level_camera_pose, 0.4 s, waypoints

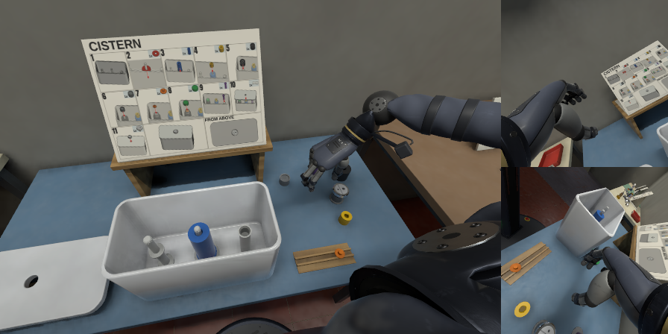R 194 484 367, 2 100 2, -93 3 -36, 62, tips 15 8 125, 24 85 125, 6 85 125, -10 40 66, -21 39 59. L -458 167 154, 12 81 58, 8 57 -81, 65, tips 15 -7 124, 21 -87 125, 4 -86 125, -12 -87 122, -27 -88 110. Base. Head -26 49. Camera 669, 0 76 65, 100 0 0
R548621342502600502407503464062t500500500i500500500m500500500r500500500l500500500 L385542288512581558508557419065t500500500i500500500m500500500r500500500l500500500 B500500500 E500500

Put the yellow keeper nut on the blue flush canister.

R576652337500600500418500443062t500499500r500500499l500500499 L385542289512581558508557418065m500500501l500499500 E501500
